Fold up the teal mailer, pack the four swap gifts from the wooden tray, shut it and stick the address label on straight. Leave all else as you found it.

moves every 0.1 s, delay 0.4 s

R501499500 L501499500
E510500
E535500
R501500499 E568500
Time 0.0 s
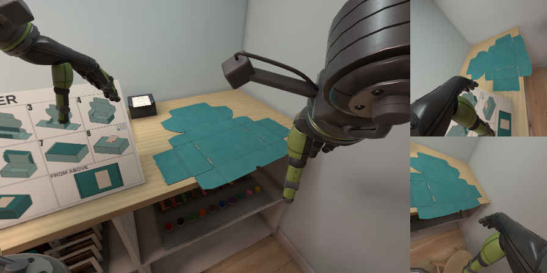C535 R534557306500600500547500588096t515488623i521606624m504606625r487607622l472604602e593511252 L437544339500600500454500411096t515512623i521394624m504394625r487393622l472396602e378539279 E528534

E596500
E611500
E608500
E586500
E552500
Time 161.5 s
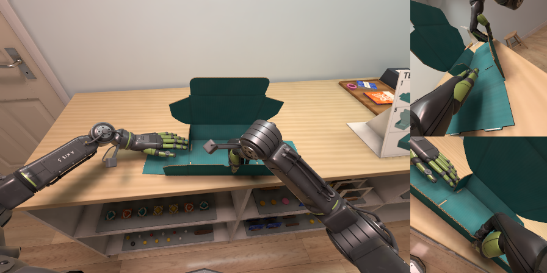C546 R520623333501599487490513599000t516538624i521551626m505551625r488548620l473548609e578609278 L458640353527596507408528473030t555397575i528356597m504347602r482355597l460377585e385593282 E512546

L515497495499491502500
L515497496499491502500
L514497496500492502500e509517498
L509497497500495501500
hold
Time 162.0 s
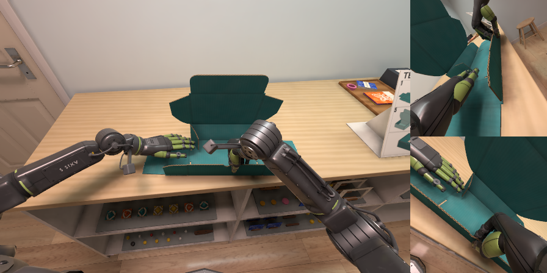C546 R520623333501599487490513599000t516538624i521551626m505551625r488548620l473548609e578609278 L466638349520597510413522455030t555397575i527356597m504347602r482355597l460377585e383590281 E512546

hold
hold
R501502500497500500500 L491499498500503499500
R500502501494500500500e500493506 L481498496501505499500
R500503502493500500500 L477496494501505498500
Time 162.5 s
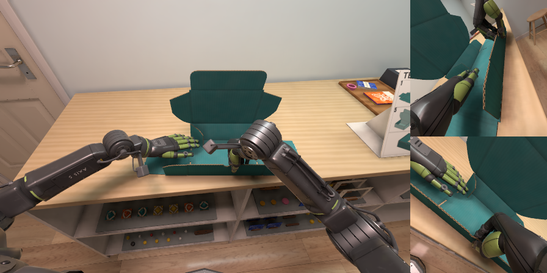C546 R520623333501599487490513599000t516538624i521551626m505551626r488548620l473548609e578609278 L471637348517598511419520445030t555397575i527356597m504347602r482355597l460377585e385595281 E512546

R501504503493500500500e502490508 L479494493501506498500
R501504502493500500500 L481493494501506498500
R501505502493500500500e501492507 L482492494501506498500
L482488493501506498500
L483484492501506498500
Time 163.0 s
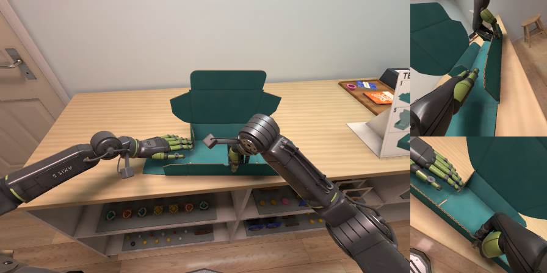C546 R520623334501598480490520597000t516538624i521551626m505551626r488547620l473548609e578607280 L463636346520597511416523451030t555397575i527356597m505346602r482355597l460377585e381590278 E512546

L484479490501506497500
L486478488501506497500
L489482487501506498500
L494487485501506498500
L499494479500503497500
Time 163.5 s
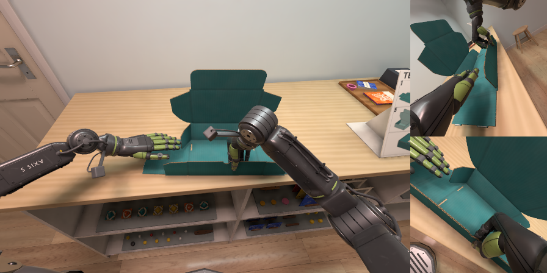C546 R520623335501596474490526596000t516538624i521551626m505551626r488547620l473548609e579602283 L453630342525596511412528462030t555397575i527356597m505346602r482355597l460377585e374580272 E512546

L504498473500500497500
L507500467501500498500
L507501463501499498500
L505502462
L505502464500498498500
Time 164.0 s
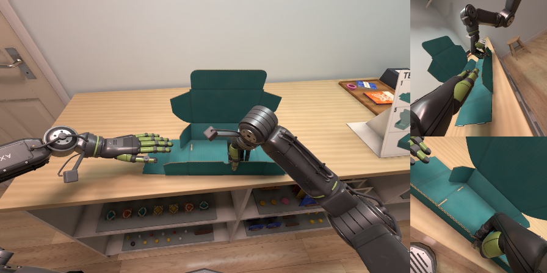C546 R520623335501596474490526596000t516538624i521551626m505551626r488547620l473548609e579602283 L449623333532594510411533470030t555397575i527356597m505346601r482355597l460377585e369566267 E512546

L506503471
L505505480501499498500
L503508489
L503509495499499500500
L502514499499499502500
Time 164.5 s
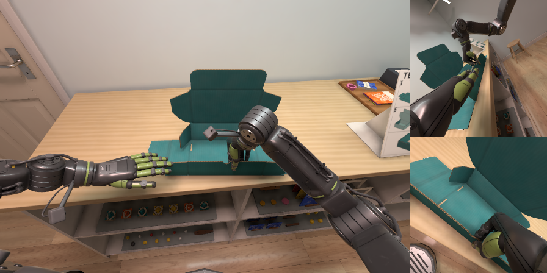C546 R520623335501596474490526596000t516538624i521551626m505551626r488547620l473548609e579602284 L452624314534593512413537468030t555397575i527356597m505346601r482355597l460377585e369545264 E512546

L502518500499499502500
L502520500
L501520501500498501500
L501514501
L501505500500500501500
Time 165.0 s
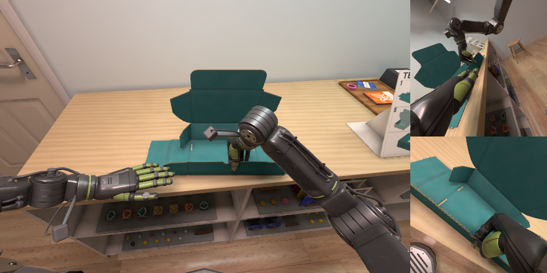C546 R520623335501596474490526596000t516538624i521551626m505551626r488547620l473548609e579602284 L454630310534593513413536466030t555397575i527356597m505346601r482355597l460377585e368548262 E512546

hold
hold
hold
hold
L501499501
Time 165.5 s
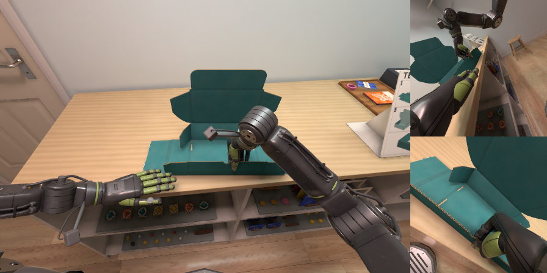C546 R520623335501596474490526596000t516538624i521551626m505551626r488547620l473548609e579602284 L454638311533594513413535464030t555397575i527356597m505346601r482355597l460377585e368555264 E512546

hold
L502499501
hold
L501499500
hold
L501499501
L500499505500501501500
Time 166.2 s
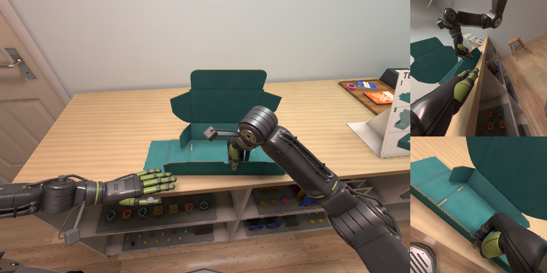C546 R520623335501596474490526596000t516538624i521551626m505551626r488547620l473548609e579602284 L454638311533594513413535465030t555397575i527356597m505346601r482355597l460377585e368556265 E512546

L500499508
L501499510500502501500
L502499511
L502499512499502501500
L501498513
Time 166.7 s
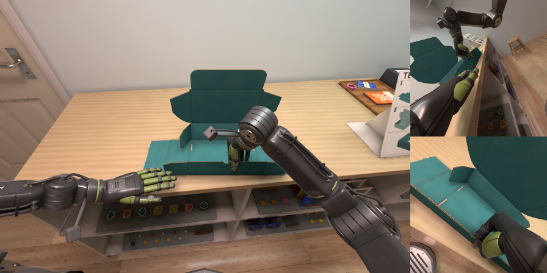C546 R520623335501596474490526596000t516538624i521551626m505551626r488547620l473548609e579602284 L454638312532594513413534465030t555397575i527356597m505346601r482355597l460377585e368556265 E512546

L500498514500501501500
L500498514500502501500
L501498515500502501500
L502498516499503502500
L502496519499505503500r498500499
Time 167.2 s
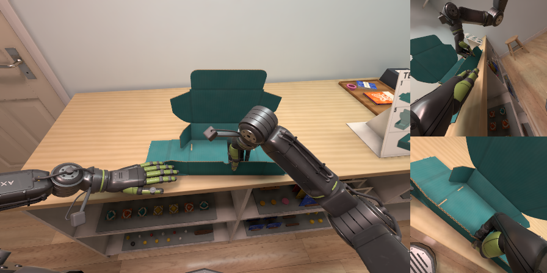C546 R520623335501596474490526596000t516538624i521551626m505551626r488547620l473548609e579602284 L454637318531594511411533468030t555397575i527356597m505346601r482355597l460378585e369561266 E512546

L502495521499506504500r497500499
L502493523499506504500
L502492523499507504500r497500500
L504493521499507504500m498500500r500499500
L507494518499508504500m497500500r501500500
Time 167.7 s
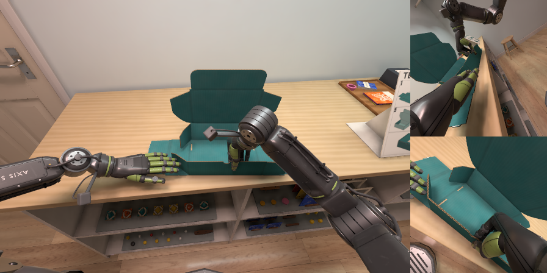C546 R520623335501596474490526596000t516538624i521551626m505551626r488547620l473548609e579602284 L454636328529596508408530474030t555397575i527356597m505346601r484356598l461378585e370569269 E512546

L510494514500508504500
L512494512500508504500m498499499
L514495511500509504500
L516495510500509504500
L516495508500509504500
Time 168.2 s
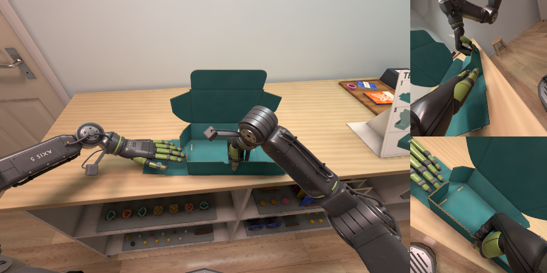C546 R520623335501596474490526596000t516538624i521551626m505551626r488547620l473548609e579602283 L456633339522597503403522488030t555397575i527356597m505347603r482355597l461378585e376580278 E512546

L515495507500509504500
L514496506500509504500
L512496504500509503500m501500500
L511496504501509503500i501499499
L509497503501507503500
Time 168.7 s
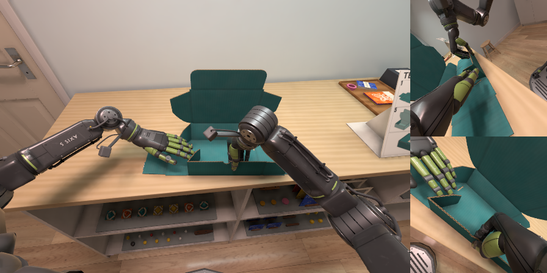C546 R520623335501596474490526596000t516538624i521551626m505551626r488547620l473548609e579602283 L462631344516599499401516503030t555397575i526357597m503347602r482355597l461378585e386586290 E512546

hold
L502499499500501501500
hold
hold
hold
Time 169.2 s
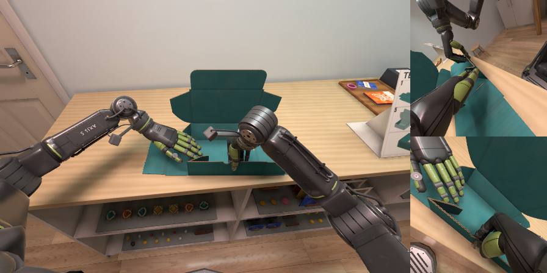C546 R520623335501596473490526596000t516538624i521551626m505551626r488547620l473548609e578602283 L468630347510600498402510519030t555397575i526357597m504346602r482355597l461378585e394588298 E512546

Li501500499
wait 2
L496500498500499499500
L491500497500497499500i502499499
L485499496500496499500
L480499496500497499500
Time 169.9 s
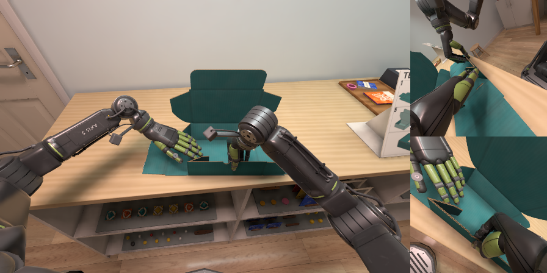C546 R520623335501596474490526596000t516538624i521551626m505551626r488547620l473548609e578602283 L468630347509600498402510520030t555397575i526357596m504346602r482355597l461378585e395588299 E512546

L476499496500497498500i501500500
L473500495500496498500i500500501
L465502492500495497500i499501501
L457504490500493495500
L451505489500492495500
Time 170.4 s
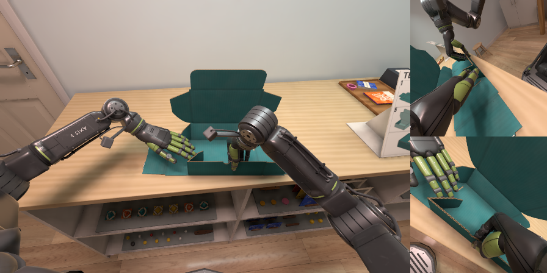C546 R520623335501596474490526596000t516538624i521551626m505551626r488547620l473548609e578602283 L461630346511599498402511515030t555397575i528356595m504346602r482355597l461378585e389586294 E512546

L450505489499492495500
L455506490499494495500
L462507492500496497500
L467506493500496498500
R501504498 L471505494500496497500
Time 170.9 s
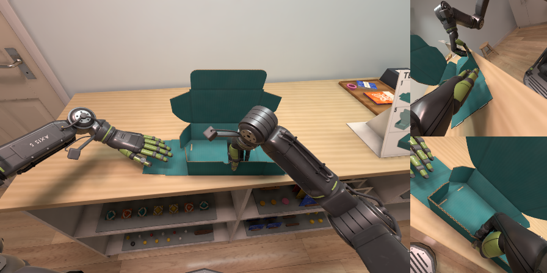C546 R520623335501596474490526596000t516538624i521551626m505551626r488547620l473548609e578602283 L444631343518598499402518505030t555397575i527357597m504346602r482355597l461378585e377579280 E512546

R501501498 L478506496500496497500
R501497498 L485508497500497498500
R501494498499500501500 L493509497499497498500
R501492498t501533483m500497498r501497498 L498508496
R501492498500500502500e502494503 L500509496498499499500
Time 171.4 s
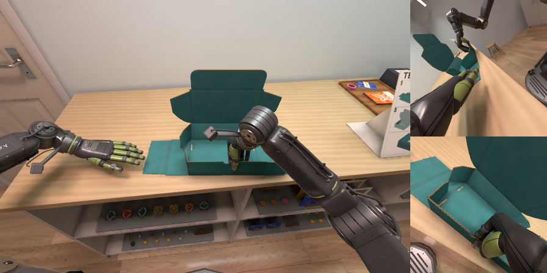C546 R520623335501596474490526596000t516538624i521551626m505551626r488547620l473548609e579602283 L420635338526596502404526494030t555397575i527357597m504346602r482355597l461378585e371571271 E512546

R501491498 L501510496498498499500
R501491499e504491505 L501512496498498498500
R501492499499500501500r500498499 L500512497498499498500
R501495499e503493503 L500507498
hold
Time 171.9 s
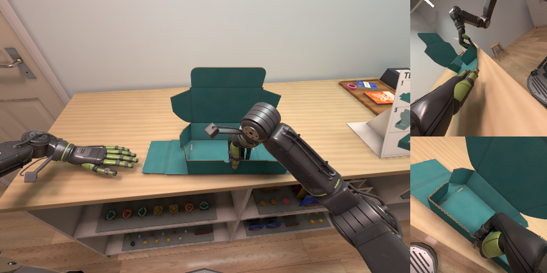C546 R520621334500596473490527596000t516538624i521551626m505551626r488548620l473548609e579601284 L416640337530596502405530490030t555397575i527357597m504346602r482355597l461378585e371571270 E512546

hold
L501499498
hold
hold
R500497499 L502499499
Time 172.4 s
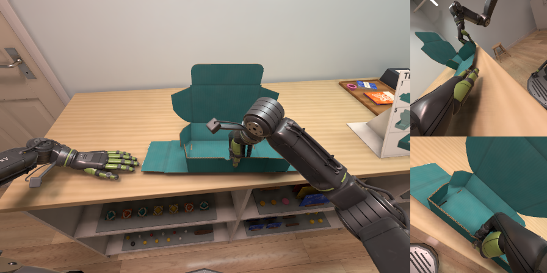C546 R521617334498596473490527596000t516538624i521551626m505551625r488548620l473548609e581598285 L416646336532595499406532487030t555397575i527357597m504346602r482355597l461378585e372575270 E512546

R500495499e503493503 L503500499
R501495499 L505501498
Re505492503 L507500498
L510499498
L513499499
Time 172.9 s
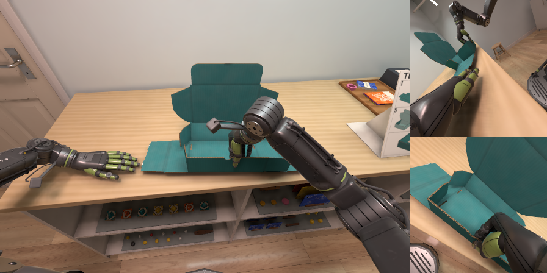C546 R521617334498596473490527596000t516538624i521551626m505551625r488548620l473548609e581598285 L416646336532595499406532487030t555397575i527357597m504346602r482355597l461378585e372575270 E512546

L516499499
L518499498
L516499498
L511499499
R500502499 L505497500
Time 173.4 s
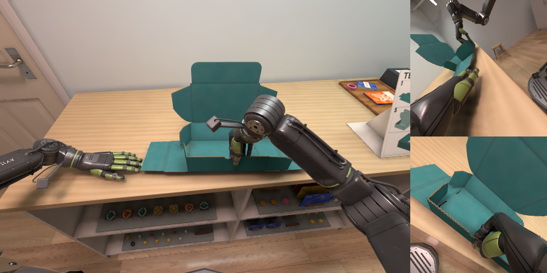C546 R521616334498596473490527596000t516538624i521551626m505551625r488548620l473548609e583595286 L421646335532595499406532487030t555397575i527357597m504346602r482355597l461378585e372575270 E512546

R500505499500500499500 L501495501501501501500
R500509499 L499493501
R500512499500500499500 L499492501501501501500
R500512499500500498500 L500492500501501501500
R501510499 L501493499
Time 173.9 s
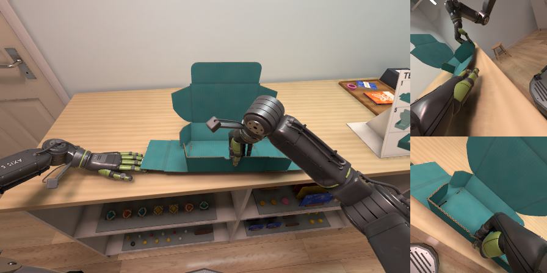C546 R520617334499596473490527596000t516538624i521551626m505551625r488548620l473548609e583595286 L427646335532595499406531487030t555397575i527357597m504347602r482355597l461378585e373576271 E512546

R501507499 L502494499
R501505499 L502494499
R501503499 L502493499
R501504499 L502492500
L502491499
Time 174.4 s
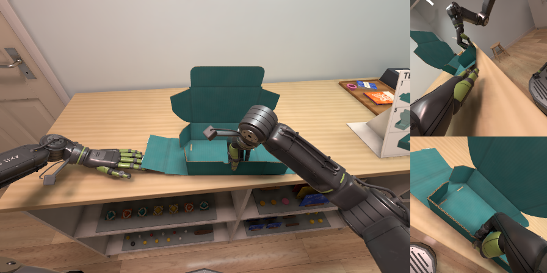C546 R520623334501596473491527596000t515538624i521551626m505551625r488548620l473548609e583597285 L426643336530595500405530489030t555397575i527357597m504347602r482355597l461378585e372575271 E512546

L503489499
L504487499m500499498
L505486500
L505486500
L506487500
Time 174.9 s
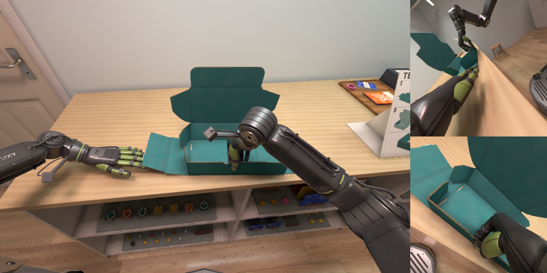C546 R520623335501597474491526596000t515538624i521551626m505551625r488548620l473548609e583597285 L427639336530595500405530489029t555397575i527357597m504347603r482355597l461378585e372573271 E512546

L506487500m501497497
L507487500
L508487500
Rt503534484m500498500 L508487500m501497497
L509488500m501497496
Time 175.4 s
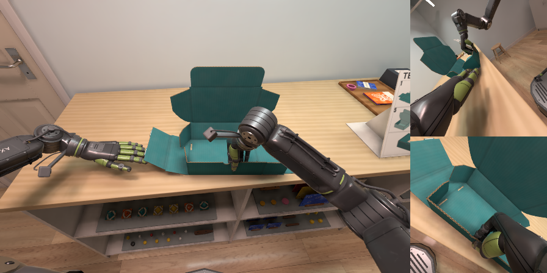C546 R520623335501597474491526596000t515538624i521551626m505551625r488548620l473548609e583597285 L429633336530595500405530488029t555397575i527357597m504349604r482355597l461378585e371569271 E512546

L509489501
L506492500
Lm500498498
Lm500497497
hold
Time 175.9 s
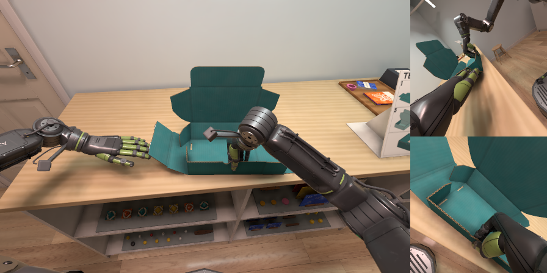C546 R520623335501597474491526596000t515538624i521551626m504551626r488548620l473548609e583597285 L433627336530595500405530489030t555397575i527357597m505347602r482355597l461378585e371567270 E512546

L502498499m499498498
L505495499
L508491499m499499499
L510489499
L511490499
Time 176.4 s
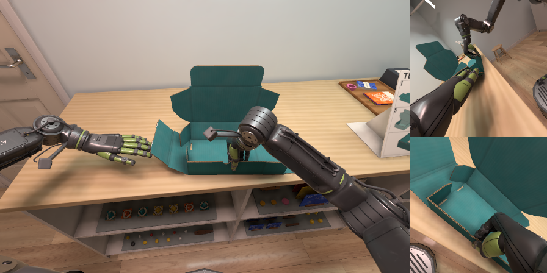C546 R520623335501597474491526596000t515538624i521551626m504551626r488548620l473548609e583597285 L434626336530595500405530489030t555397575i527357597m505346601r482355597l461378585e371567270 E512546

L511491500m499498497
L511491500500499500500
R501504498498499499500 L512491499m500499498
R502504498497499499500 L512491499
R502504497497500500500 L513492499
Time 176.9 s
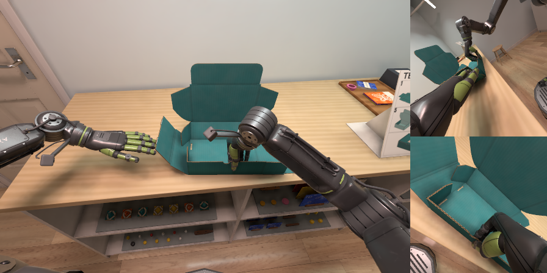C546 R520623335501597474491526596000t515538624i521551626m504551626r488548620l473548609e583597285 L438622336530595500405530489030t555397575i527357597m504346602r482355597l461378585e371567271 E512546

Rt503533483m500497499r500499500 L513493499m500499499
R502504498498500500500 L514493500
R502504498497500500500 L514494499m500499500
L513496499
R502504498 L512497499m500499499
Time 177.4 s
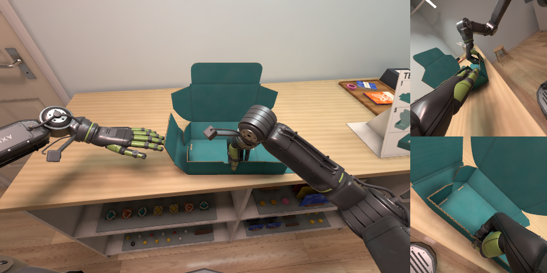C546 R520623335501596472490528596000t516538624i521551626m504551626r488548620l473548609e583597285 L444618336530595500405530488030t555397575i527357597m504347601r482355597l461378585e371568272 E512546

R502504498498499499500 L512496499
L511496499m500498497
L511497499
L512498499m501499498
L512498499
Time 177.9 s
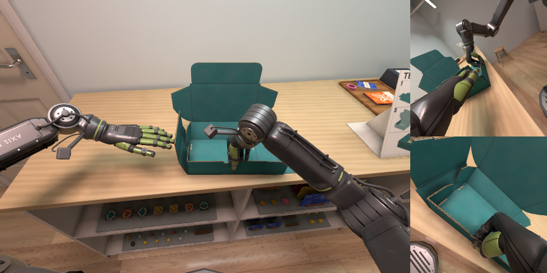C546 R520623335501596471490529595000t516538624i521551626m504551626r488548620l473548609e582597286 L451616336530595500405530488030t555397575i527357597m504346602r482355597l461378585e373571274 E512546

L510498499m501500500
L507498499m501500501
Lm501501501
hold
Lm500500499
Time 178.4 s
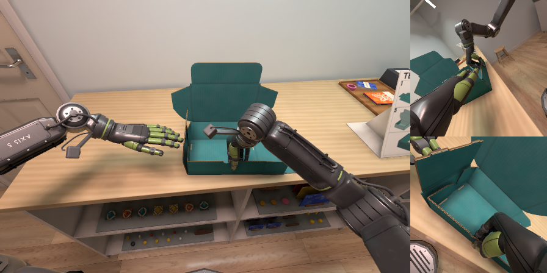C546 R520623335502596471490529595000t516538624i521551626m504551626r488548620l473548609e582597286 L457615336530595500405530488030t555397575i527357597m504346601r482355597l461378585e374573277 E512546

Lm500500499
L502498501500501501500m500501501
L503498503500502501500m500499500
L505498503500502501500m500499499
L506498502500502501500m500500501
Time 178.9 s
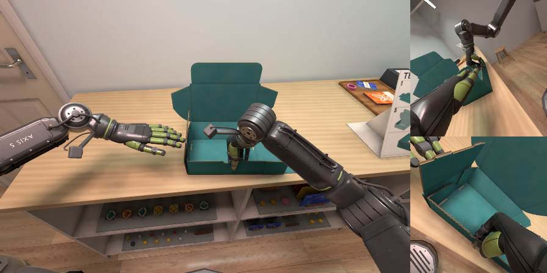C546 R520623335502596471490529595000t516538624i521551626m504551626r488548620l473548609e582597286 L458615336530595500405530488030t555397575i527357597m505347601r482355597l461378585e375574278 E512546

L505498502500502501500m499500500
L505499501500502501500m499500500
L506500500500501502500
L507500500
L509500499
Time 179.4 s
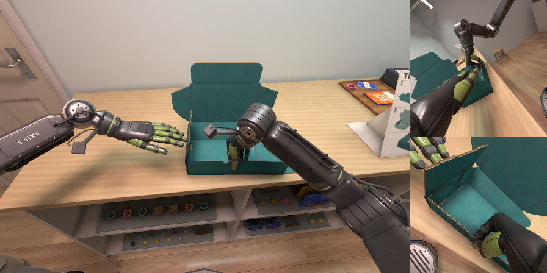C546 R520623335502596471490529595000t516538624i521551626m504551626r488548620l473548609e582597286 L459614338529596499405529491030t555397575i527357597m505347602r482355597l461378585e376576280 E512546

L509500499500500502500
L509500499m499500500
L509500500500500502500
L508501500
Rt502533483i498478489m500496498 L507501499500499502500m499499499
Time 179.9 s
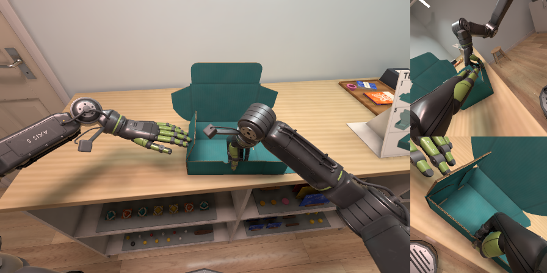C546 R520623335502596471490529595000t516538624i521551626m504551626r488548620l473548609e582597286 L462615338527596498404527492030t555397575i527357597m505347602r482355597l461378585e379578283 E512546

L506502498
L506502498500500502500
L507502499
L507502499500500502500m499499499
L506503499500500502500
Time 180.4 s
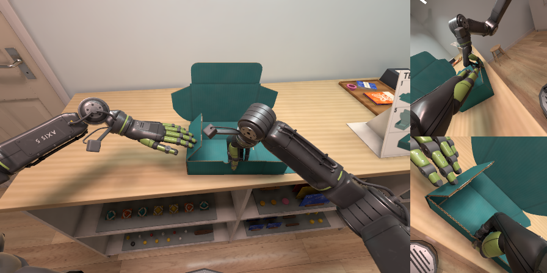C546 R520623335502596471490529595000t516538624i521551626m504551626r488548620l473548609e582597286 L466615339525597499403525492030t555397575i527357597m505347603r482355597l461378585e380580285 E512546

L506503499
hold
L503500499500500501500
Lm500499498
hold
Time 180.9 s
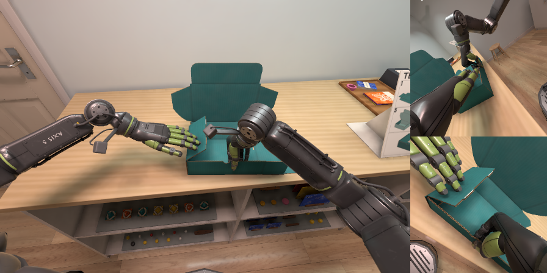C546 R520623335502596471490529595000t516538624i521551626m504551626r488548620l473548609e582597286 L468617338523597498403523492030t555397575i527357597m504347602r482355597l461378585e382581287 E512546

hold
L503501500500500503500m500499500
L504502500500500505500
L505502500500500505500
L505502499500500505500m500501501
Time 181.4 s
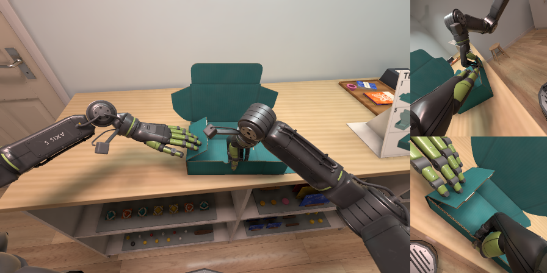C546 R520623335502596471490529595000t516538624i521551626m504551626r488548620l473548609e582597286 L469617338523597498403523492030t555397575i527357597m504347601r482355597l461378585e382581287 E512546

L505502499499500505500m499503503
L504503499499500505500m499502502
L502504499500501506500m499500500
L502504499500500507500
L502504498499500508500m499501500
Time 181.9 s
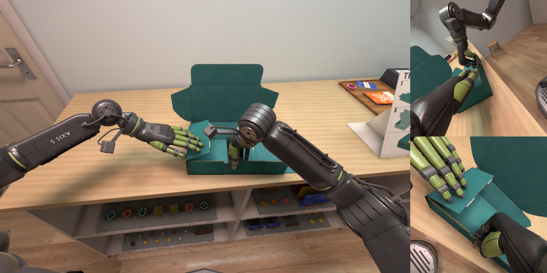C546 R520623335502596471490529595000t516538624i521551626m504551626r488548620l473548609e582597286 L470618339517599499402516492030t555397575i527357597m505346601r482355597l461378585e384582290 E512546

L502503498499500508500m499501501
L502503499499500508500m500503503
L502504498499500508500m500502503
L502505499499500509500r500501501
L502505498498500511500
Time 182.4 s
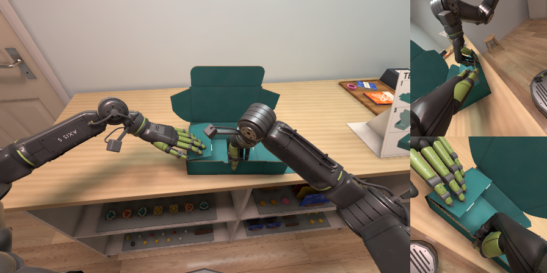C546 R520623335502596471490529595000t516538624i521551626m504551626r488548620l473548609e582597286 L470620339508600498401508492031t555397575i527357597m504344598r482355597l461378585e386582292 E512546

L502505498498501511500i499499500m499505507r500501502
L502506498498501512500m499506508
L502508498498500513500i499501502m499507509
L502509498497500514500i499501501m499510511
L501510498497500514500i499502502m498510512
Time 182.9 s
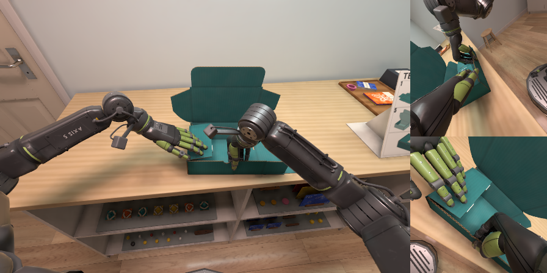C546 R521623336502596471490529595000t515538624i521551626m504551626r488548620l473548609e582597286 L471619339500600498400499491033t555397575i527356596m505341595r482355596l461378585e388581296 E512546

R501504498498500500500 L500512498497500515500m498510512r500502503
Lm498511513
Li499502503m498512515r499503504
Li499503503m498513516r499505505
Li499503503m497514516r499506506
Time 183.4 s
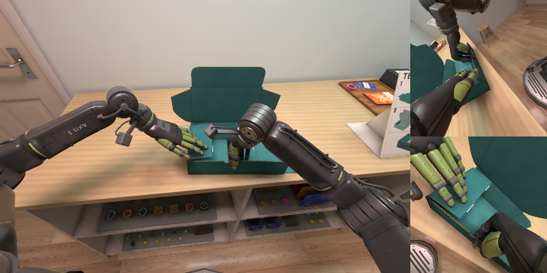C546 R521623336502596471490529595000t515539624i521552626m504551626r488548620l473548609e583597286 L470617339492600499401492491034t555397575i527355595m505341594r483354596l461378585e391580299 E512546

Li499502502m497515516r499504504
Li499502503m497516517r499502502
hold
L499515498495500509500m498516518
L500514499496500503500i499501501m498517518
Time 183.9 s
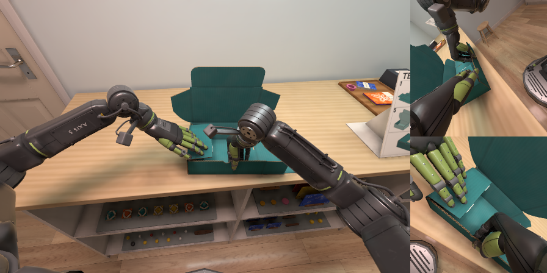C546 R521623336502596471490529595000t515539624i521552626m504551626r488548620l473548609e582597287 L470617340491600500401491491033t555397575i527356596m505342595r482355598l461378585e391580299 E512546

L501513498497500499500i499502502m498517518
L501510498497500497500i500501501m498520519
L499506498498500495500i500500499m498519518
L498504498499500493500i501499498m499518516r501499499
L496502498499500493500i501498498r501498498
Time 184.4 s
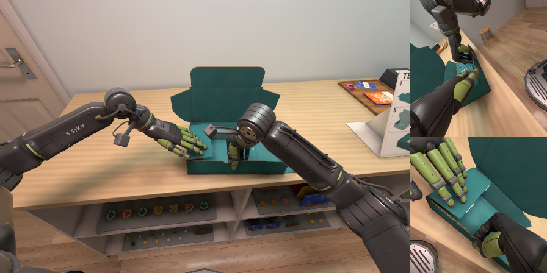C546 R520623336502596470490530595000t515539624i521552626m504551626r488548620l473548609e582597286 L471618339498600499400498492031t555397575i526358598m504344599r482356599l461378585e390581297 E512546

L495499499499499496500m501514512
L494497499500499498500m501508507
L493495499500500498500m501506505
L492495498500500497500m501501501
L490496499500500496500m502499499
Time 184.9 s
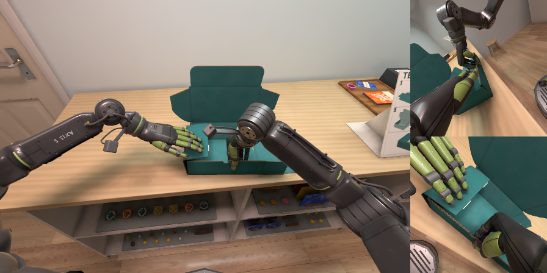C546 R520623335502595470490530595000t515538624i521551626m504551626r488548620l473548609e581597286 L471618339516599498402516492026t555397575i527357597m502356611r482355598l461378585e385582291 E512546

L486499498500501495500m502497497
L480503498500501494500m502497497
L474506499500500492500m502497497
L470509500500500492500m501498498
L470510500501500492500m501498498
